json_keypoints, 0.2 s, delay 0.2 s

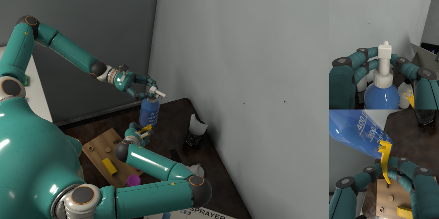R 444 -15 908, 65 43 -63, 6 -85 -52, 4, tips 0 -10 145, 12 12 146, -12 11 146. L 527 43 1038, 44 -89 7, -90 -44 1, 13, tips 0 15 145, 12 -15 146, -12 -14 146. Base. Camera -138 -643 2300, 42 39 -82, 78 -62 11
{"right": {"points": [366.2, -66.1, 982.9, 443.5, -4.4, 913.9, 445.0, -24.8, 901.5], "thumb": [0.0, -9.9, 144.9], "index": [11.5, 11.6, 146.5], "middle": [-11.5, 10.6, 146.3]}, "left": {"points": [474.0, 150.3, 1029.4, 512.5, 35.8, 1038.4, 541.8, 50.3, 1038.1], "thumb": [0.0, 15.5, 144.9], "index": [11.5, -14.7, 146.3], "middle": [-11.5, -14.0, 145.9]}, "base": [0.0, 0.0, 0.000]}

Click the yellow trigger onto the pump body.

{"right": {"points": [440.5, -92.0, 997.0, 527.9, -18.2, 959.3, 537.0, -34.9, 953.1], "thumb": [0.0, 11.7, 133.5], "index": [11.5, -6.2, 138.3], "middle": [-11.5, -6.2, 138.5]}, "left": {"points": [500.5, 133.9, 1006.6, 562.8, 31.3, 1016.0, 579.0, 43.0, 1015.8], "thumb": [0.0, -11.8, 130.8], "index": [11.5, 11.9, 132.6], "middle": [-11.5, 8.7, 134.9]}, "base": [-0.1, -0.2, 0.000]}
